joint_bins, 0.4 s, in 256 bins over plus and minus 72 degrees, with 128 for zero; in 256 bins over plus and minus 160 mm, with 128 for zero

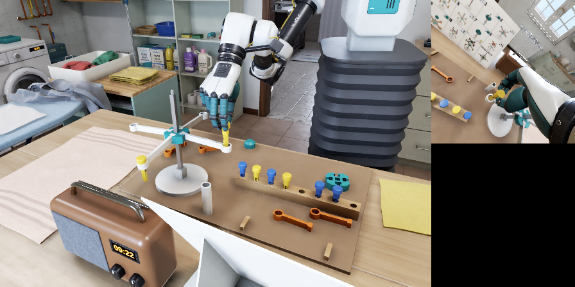R joints 28 28 98 18 -87 15, 548 -408 221, 4 -2 -100, 97 -24 4, 15, tips 15 31 124, 23 62 125, 6 60 126, -10 43 55, -22 42 51. Torso joints 463. Base. Camera 1223 -265 553, -85 -21 -49, -22 97 -4

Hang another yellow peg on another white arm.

125 130 128 133 132 131 1 128 128 128 128 128 128 128 128 128 128 128 128 128 128 128 128 128 128 128
